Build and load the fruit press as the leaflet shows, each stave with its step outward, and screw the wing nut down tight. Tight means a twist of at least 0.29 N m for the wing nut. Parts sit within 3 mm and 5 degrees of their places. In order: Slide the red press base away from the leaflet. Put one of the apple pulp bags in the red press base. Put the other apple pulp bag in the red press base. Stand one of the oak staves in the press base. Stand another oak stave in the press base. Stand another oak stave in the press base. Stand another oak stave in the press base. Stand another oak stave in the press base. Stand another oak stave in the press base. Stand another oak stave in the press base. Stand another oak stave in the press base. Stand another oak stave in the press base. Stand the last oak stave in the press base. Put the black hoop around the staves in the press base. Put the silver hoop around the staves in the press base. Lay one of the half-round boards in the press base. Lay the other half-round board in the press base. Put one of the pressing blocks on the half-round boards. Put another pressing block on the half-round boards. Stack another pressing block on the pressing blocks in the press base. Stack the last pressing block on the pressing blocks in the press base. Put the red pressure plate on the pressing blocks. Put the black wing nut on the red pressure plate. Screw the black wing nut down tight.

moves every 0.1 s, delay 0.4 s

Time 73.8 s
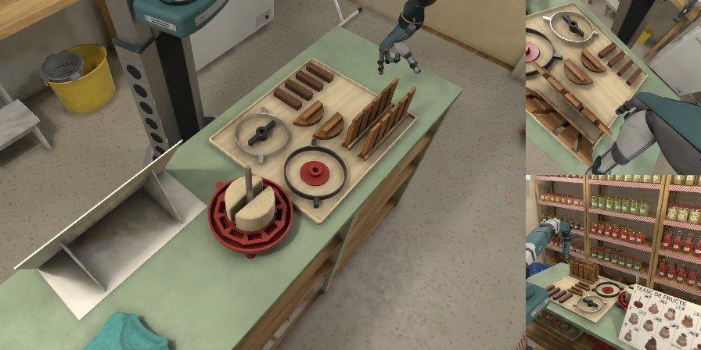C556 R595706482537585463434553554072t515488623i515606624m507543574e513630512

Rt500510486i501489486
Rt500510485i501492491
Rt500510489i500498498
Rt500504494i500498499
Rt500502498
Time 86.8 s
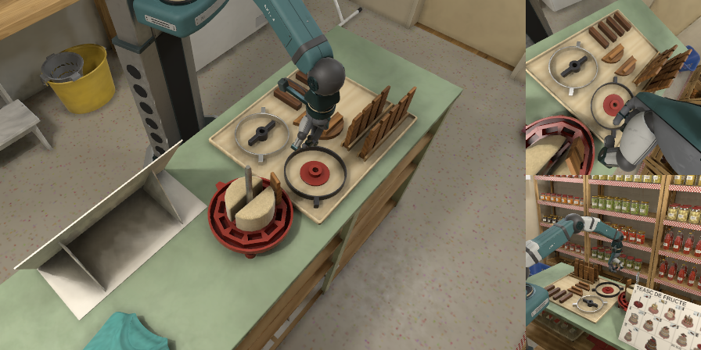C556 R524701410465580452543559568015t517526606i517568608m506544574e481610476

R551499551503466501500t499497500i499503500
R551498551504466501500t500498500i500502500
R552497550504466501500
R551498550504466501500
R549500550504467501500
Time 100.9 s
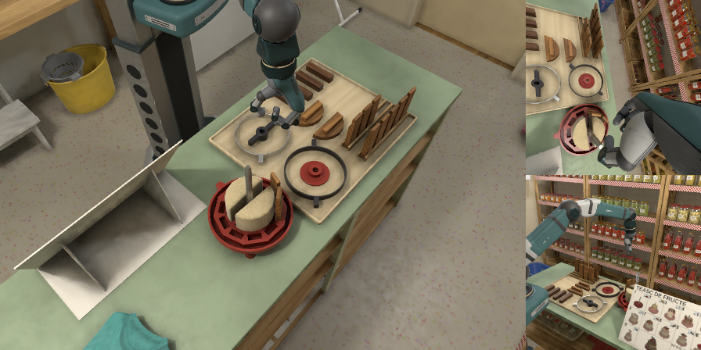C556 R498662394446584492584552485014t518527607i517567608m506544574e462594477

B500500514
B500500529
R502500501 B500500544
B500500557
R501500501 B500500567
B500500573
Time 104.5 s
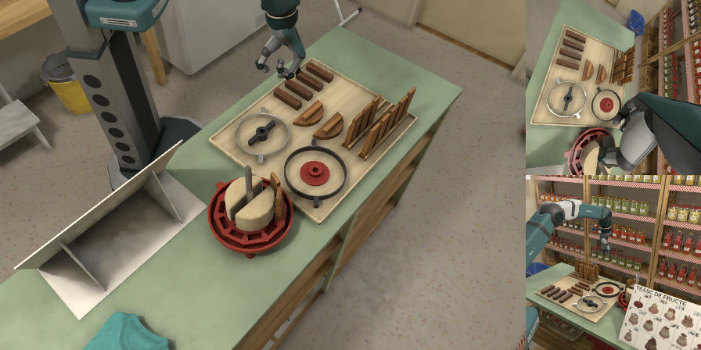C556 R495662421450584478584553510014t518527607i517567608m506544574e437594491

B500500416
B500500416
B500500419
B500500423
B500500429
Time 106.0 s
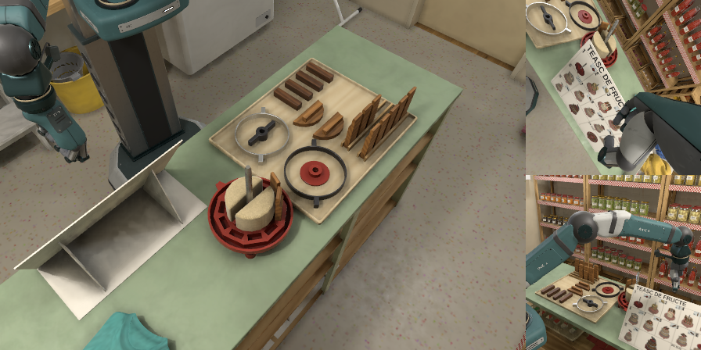C556 R393663374447584514572553454014t518527607i517567608m506544574e392594465

B552500501
B555500501
B550500500
B539500500
B524500500
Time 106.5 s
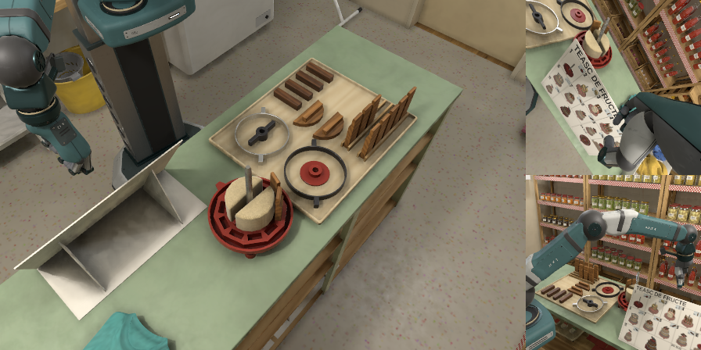C556 R402663362447584514572553454014t518527607i517567608m506544574e401594453

R498499502 B509500503
B501500510
B499500516
B500500514
hold
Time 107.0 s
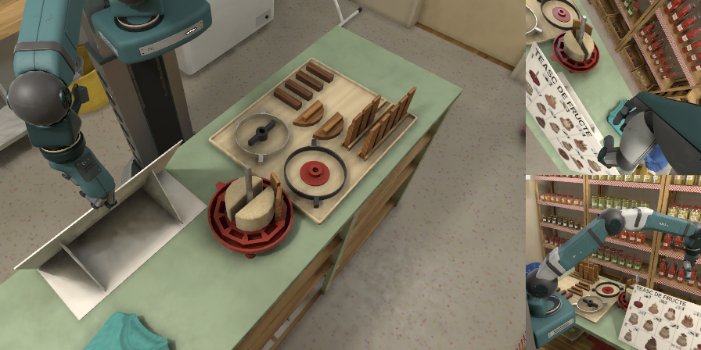C556 R414663349447584514572553454014t518527607i517567608m506544574e412594440

hold
hold
hold
R502500501
R506501505500497500500
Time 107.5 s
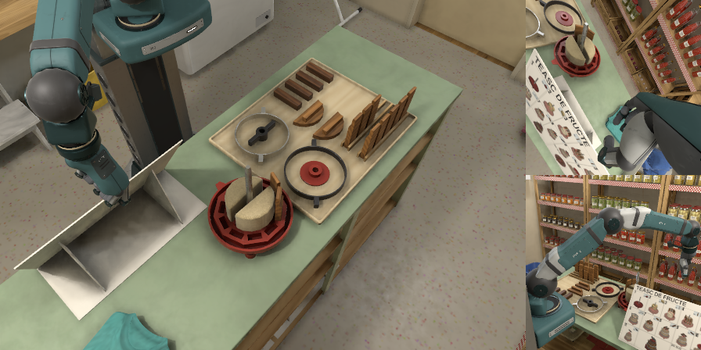C556 R419663350447584512573553457014t518527607i517567608m506544574e415594440

R514503511500493501500
R526505519501487501500
R537506527501482502500
R547509534501477502500
R554511539501473502500
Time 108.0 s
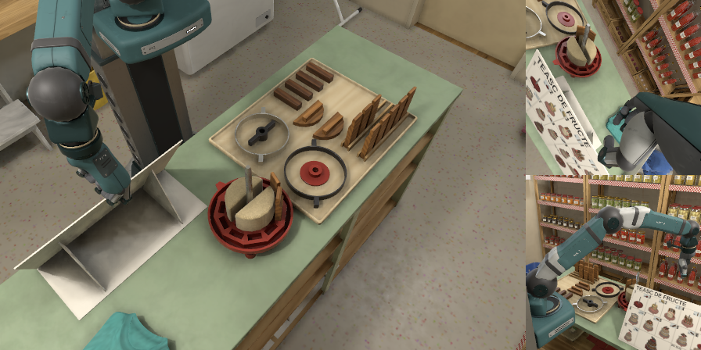C556 R421663352446584510575553460014t518527607i517567608m506544574e416592442

R558512540501471503500
R559512540501470503500
R558511541501470503500
R557509542501470503500i500501500
R556510542501469503500
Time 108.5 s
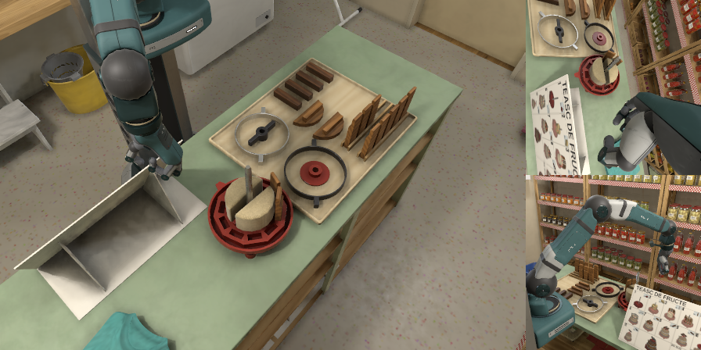C556 R445668368443581487582556494014t518527607i517567608m506544574e424584453

R556512540501469503500t500498500i500502500
R555514540501469503500
R554515542500468502500t499497499i499502499
R555514544500468502500
R556513544500469502500t499498500i499502500
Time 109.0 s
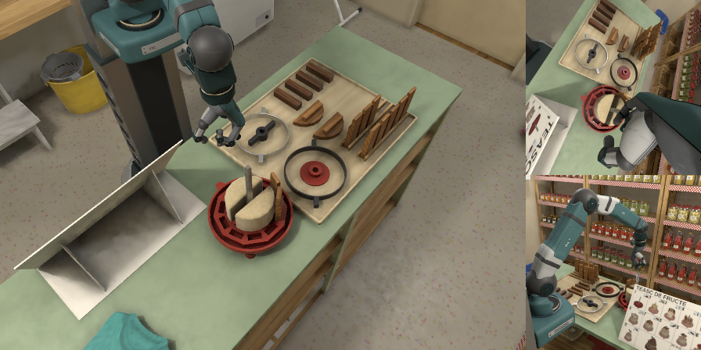C556 R474674388454579460570560538015t518526607i517568608m506544574e435580463

R557513543500469502500i500502500
R557514542500469502500t500498500i500502500
R556513542500470502500i500502500
R555512541500470502500t500497500i500502500
R554512540500470502500
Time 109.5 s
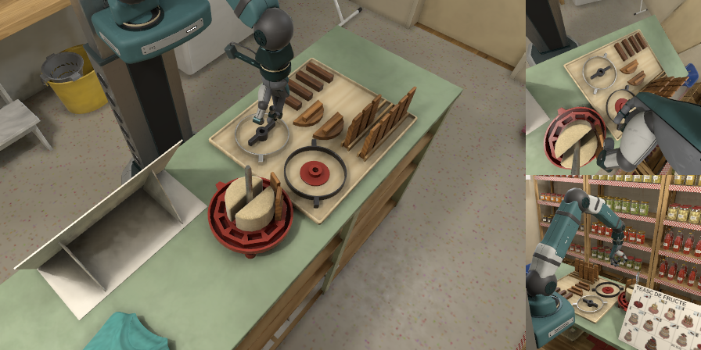C556 R503681409480578441536562570020t517523606i517571608m506544574e447582470

R553513540500471502500i500502500
R553513539500472502500
R552513539500472501500
R553513539500473501500
R554513538500473501500
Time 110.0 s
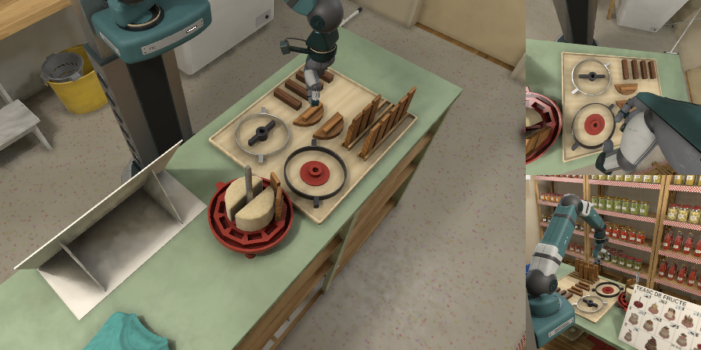C556 R533687430510578439493562578024t517520606i517574608m506544574e462590476

R555515539500474501500
R553518538500475501500
R547521533500478501500
R539524526500482500500
R527529517500488500500
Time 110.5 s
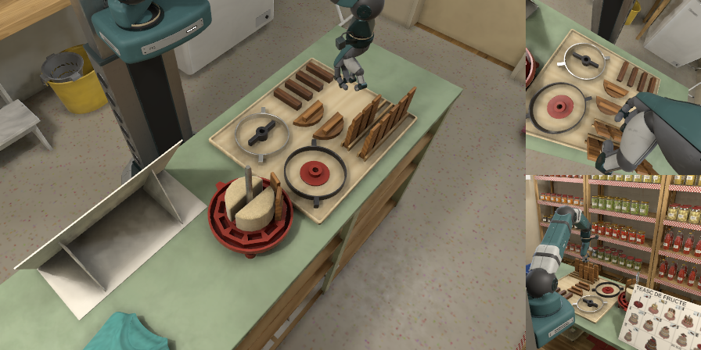C556 R561694450535579450455561566025t517520606i517575608m506544574e478607483

R515531508500493499500
R506527502500497499500
R501520500
R500511500
hold
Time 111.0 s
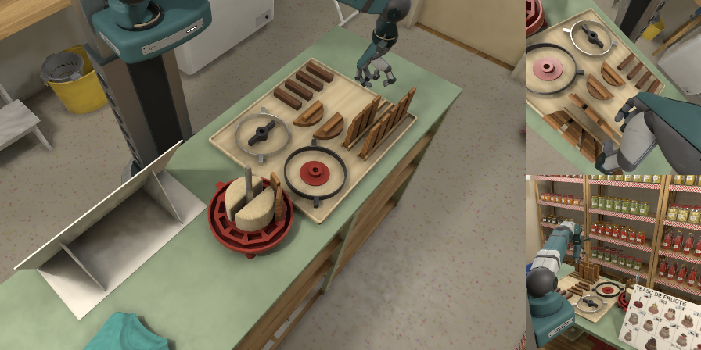C556 R579708463545580462438559551025t517520606i517575608m506544574e490632488

hold
hold
hold
R500505499
R500512498
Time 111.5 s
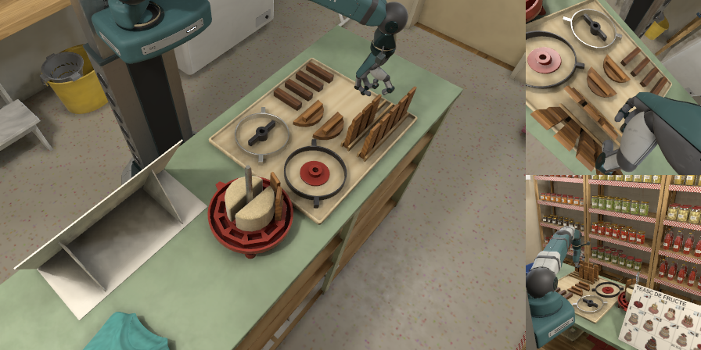C556 R579713463546580462438560551025t517520606i517575608m506544574e490635488

R501518499
R501521501i500499500
R501522502
R500519501t500504500i500496500
R500514499t500502499i500499499m500500499
R499509499t500503500i500497500m500499500
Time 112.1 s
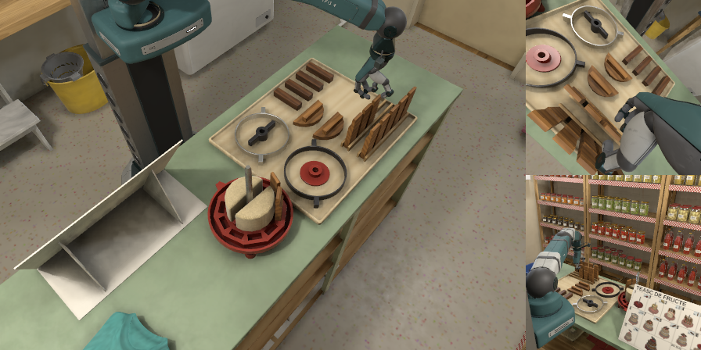C556 R580718463546580462438560551025t517520606i517575608m506544574e491639488

R500504499t499500500i500498500m500500499
Rt500501500m500500501
R500500500t500501500i500499500m500501500
Rt501504500i500497500m500500501
Rt500501500i500498500m500500499
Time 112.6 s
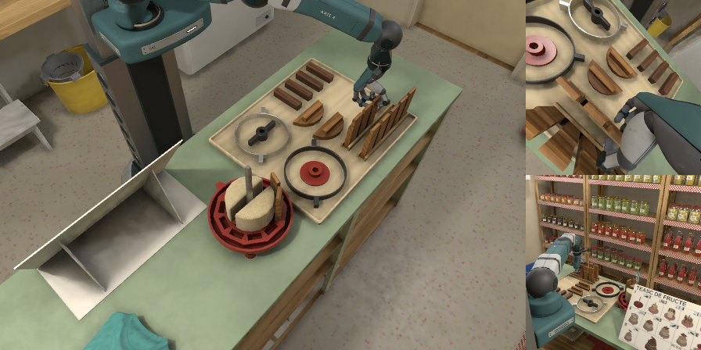C556 R580726463546580462438560551020t517523606i517571607m506543574e491644488

R500501500t500502500m500499500
Ri500498500m500500499
Rt501501500i500499500m500500501
Ri500498500m500501500
Rt501504500i501496500m500500501
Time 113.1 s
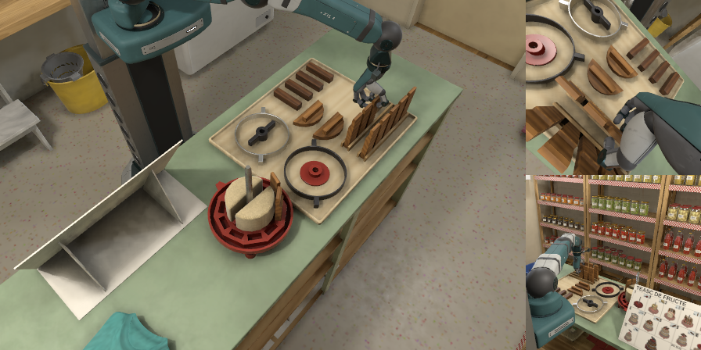C556 R580726463546580462438560551016t517525606i517568607m506544574e491644488

Ri500495500
Rt499500500i500499500
Rt500502499i500498499m500500499
Rt500504498i501496498m500500497
hold
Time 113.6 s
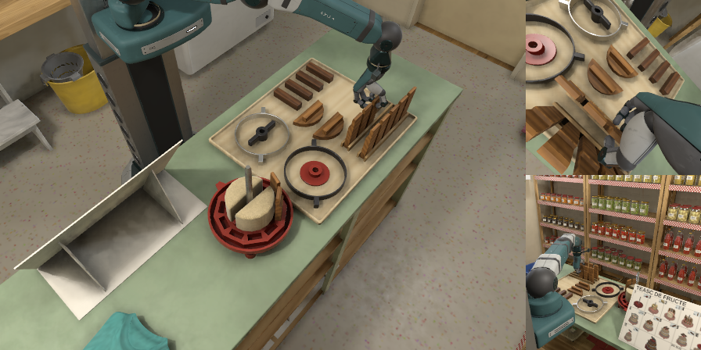C556 R580727463546580462438560551012t518527607i517565608m506543574e491645488

Rt501505498i501495498m500500497
Rm500500497
Rm500500497
Rt500505498m500500497
hold
R503499502m500500497
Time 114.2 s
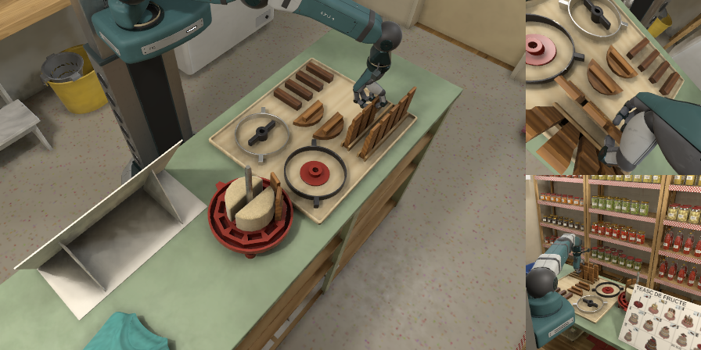C556 R580727463546580462438560551012t518528606i518565607m506543570e492645488

R508499507500499498500
R510498510500498498500m500500497
R506496511500497499500
R501495509500497500500
R498492507500497501500m500501498
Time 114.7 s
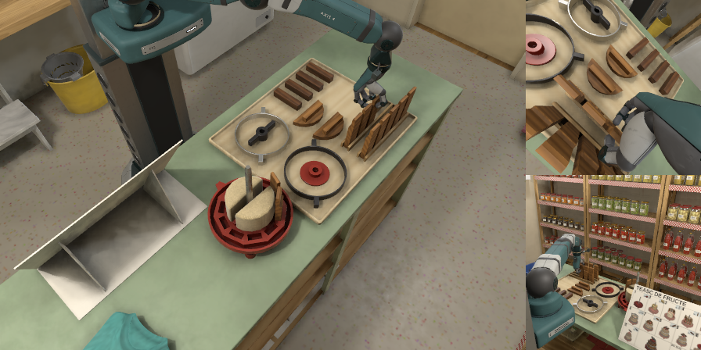C556 R581726464547580462438560550011t517528606i518565607m506544566e492647488

R495492507501498503500
R495491507501498504500
R496490507t501504499i501495499m500501500
R498487506500500501500
R498481504500501501500t500504499
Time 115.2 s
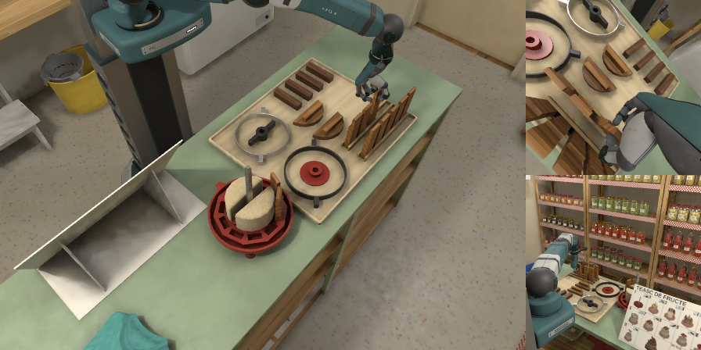C556 R581723469547581464435559548010t517529606i518564607m506544563e492645491

R498474503500502501500t500505498i500497499
R492471507500506501500i500497499
R480471515499511501500t500505498i500496499
R468475513499518500500
R460480501499526500500
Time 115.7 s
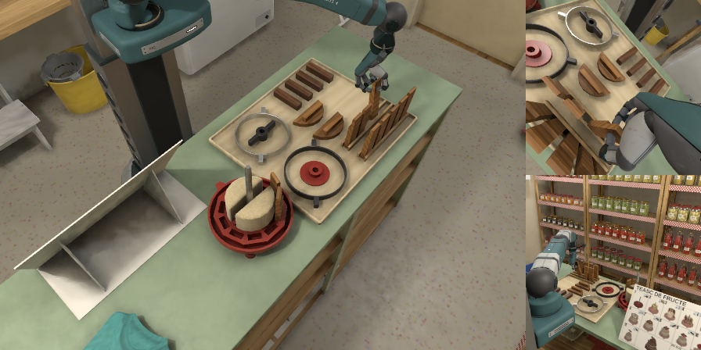C556 R580715472545582465433557548008t518530606i518562607m506546563e492639492

R460484484499532501500
R466486472499535501500
R472487466499536500500
R474487462499537499500
R474488460499536499500
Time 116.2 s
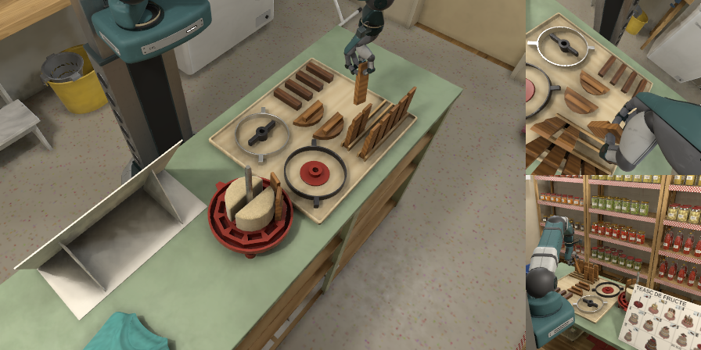C556 R564703473529581450455558568008t518531606i518561607m506546563e483612493

R474489458499536499500
R475489457499536498500
R477489456499536498500
R477489456499535498500
R477489457499535498500
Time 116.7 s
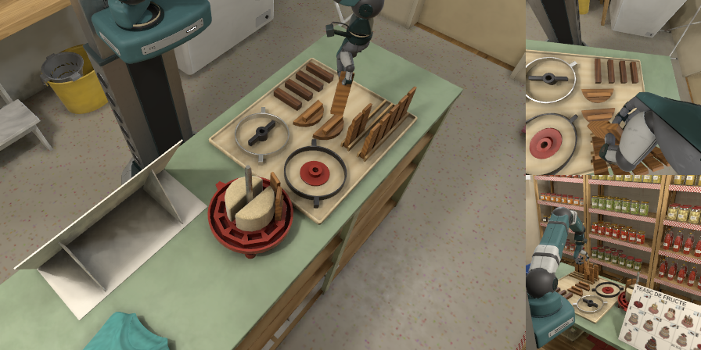C556 R549697453494580440505560580008t518531606i518561607m506546563e476603484

R478488458500535498500
R479487458500536498500
R479487456500536498500
R479488455500536498500
R477489456500535498500
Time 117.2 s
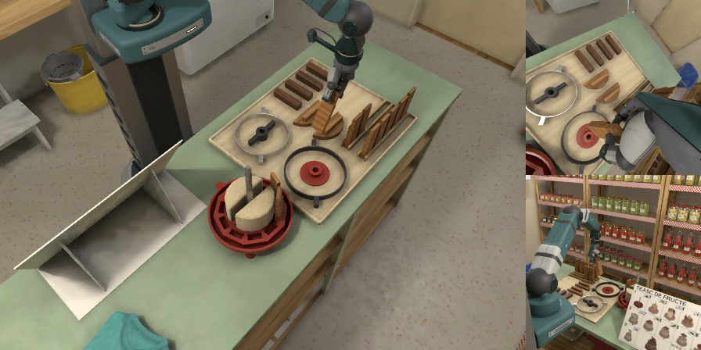C556 R536691431462580454554560560008t518531606i518561607m506546563e469600473

R477489456500535498500
R476488456499535497500
R474488456499535497500
R473489456500535497500
R473491455500535497500
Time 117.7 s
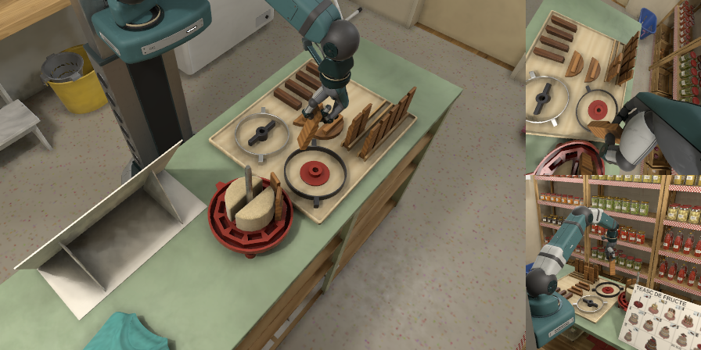C556 R524685410444582485580558515008t518531606i518561607m506546563e463601462

R473494455500535497500
R472496455499535496500
R471498456499535496500
R471501457499535496500
R470505459500535496500
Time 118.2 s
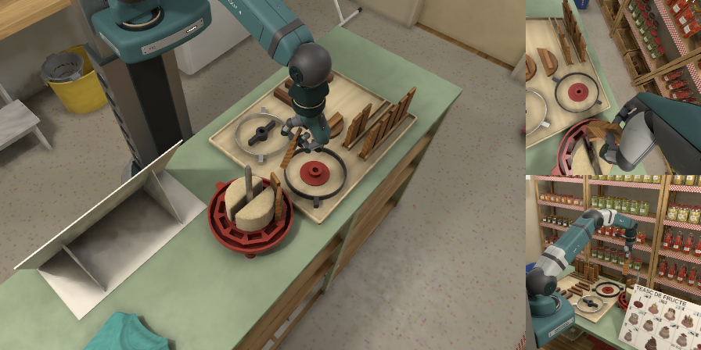C556 R511681388450584520576554463008t518531606i518561607m506546563e456604451

R466509462501536497500
R462512465501536497500
R459514467501535497500
R458517470502535497500
R457521473503535498500
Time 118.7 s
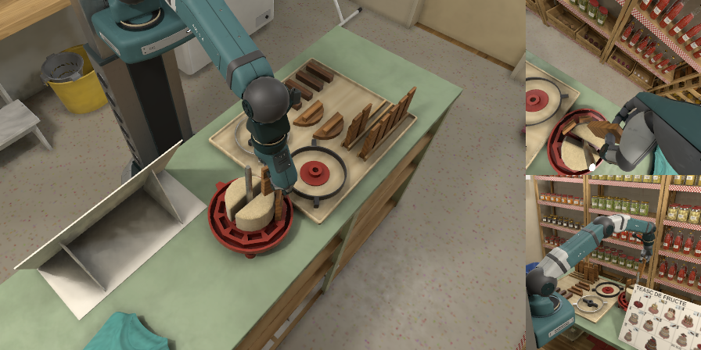C556 R497682368477587544542550424008t518531606i518561607m506546563e447610440

R460527479503533498500
R468535488503530499500
R480538498503523499500
R493535507502513500500
R501529512
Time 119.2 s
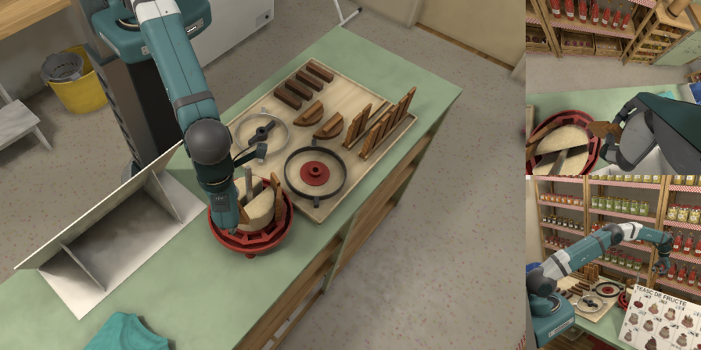C556 R477692353511585552491553415008t518531607i518561607m506546563e437615432

R504522512
R503514509
R502506504500499500500
hold
hold
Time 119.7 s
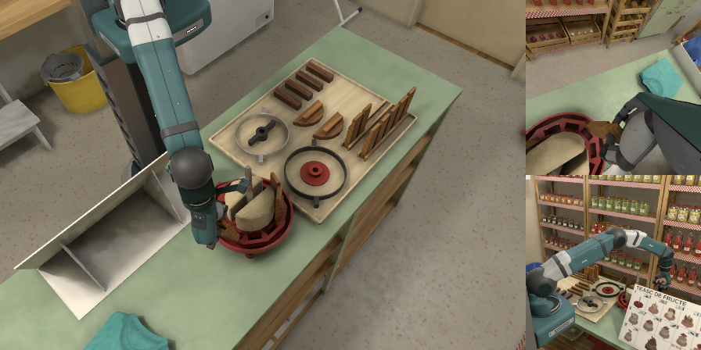C556 R473709356523583551474555421008t518531607i518561607m506546563e436616431

R501503503
R502506507500501500500
R503509509
R503510508500501500500
R502510505
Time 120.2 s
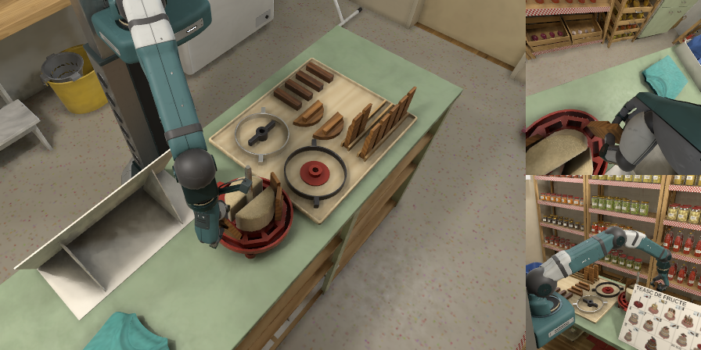C556 R474711358523583551474555421008t518531607i518561607m506546563e436616431

R501508502
R500505501
hold
hold
hold
